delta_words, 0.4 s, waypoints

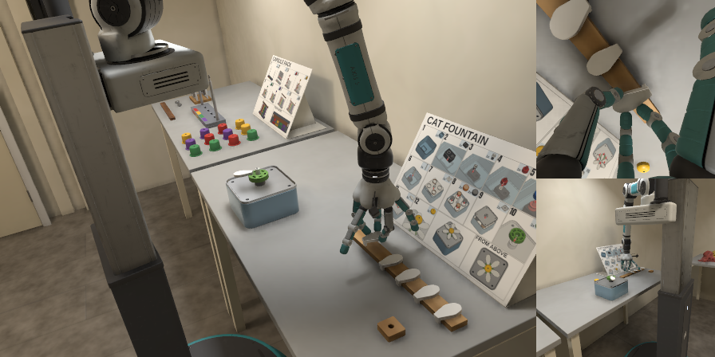R 178 622 875, 0 100 0, -36 0 93, 28, tips 0 -19 150, 112 -36 130, 13 21 149, -12 18 148, -86 -28 147. Base. Camera 686, -6 45 89, 99 14 0

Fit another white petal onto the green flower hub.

R left 43 up 59 away 34 cw 21 close 15t500511495i500500500m498494498r502492497l500500500 B500500500
